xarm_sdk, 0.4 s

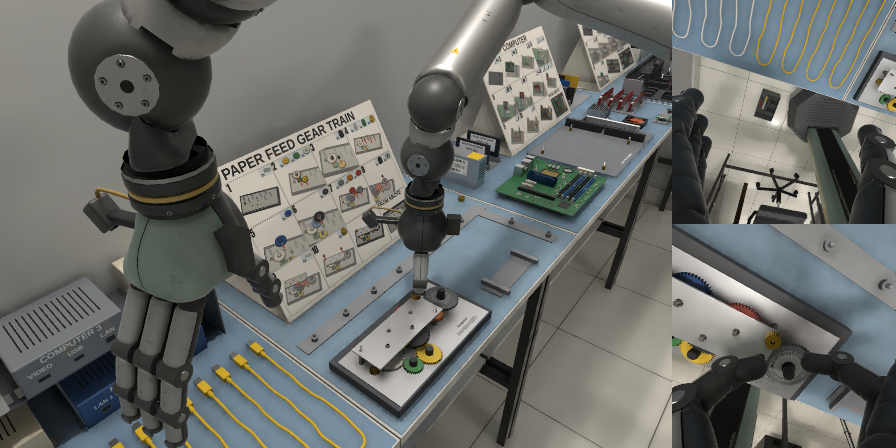R 451 -80 885, 1 0 -100, 35 -93 0, 25, tips 0 -22 129, 23 101 131, 0 21 130, -23 102 129. L 474 342 1120, 0 0 -100, 0 -100 0, 126, tips 0 76 145, 23 -74 147, 0 -74 147, -23 -74 147. Base. Camera 233 533 1426, 44 -71 -55, -87 -49 -5
right.set_servo_cartesian([450.8, -79.8, 884.9, 179.9, -0.4, 20.8])
right.set_gripper_position(170)
right.move_thumb(0.0, -22.2, 128.5)
right.move_index(23.0, 101.0, 130.7)
right.move_middle(0.0, 20.8, 130.2)
right.move_ring(-23.0, 102.4, 129.1)
left.set_servo_cartesian([474.0, 341.5, 1119.6, 179.9, 0.1, 0.0])
left.set_gripper_position(850)
left.move_thumb(0.0, 75.7, 144.9)
left.move_index(23.0, -74.1, 146.5)
left.move_middle(0.0, -74.1, 146.5)
left.move_ring(-23.0, -74.1, 146.5)
base.move(0.0, 0.0, 0.0)

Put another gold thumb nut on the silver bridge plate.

right.set_servo_cartesian([448.2, -120.1, 890.6, 179.8, -0.1, 15.7])
right.set_gripper_position(169)
right.move_thumb(0.0, -22.0, 128.4)
right.move_index(23.0, 102.8, 129.1)
right.move_middle(0.0, 20.5, 130.1)
right.move_ring(-23.0, 102.5, 129.0)
left.set_servo_cartesian([474.1, 341.1, 1119.8, 179.9, 0.1, 0.0])
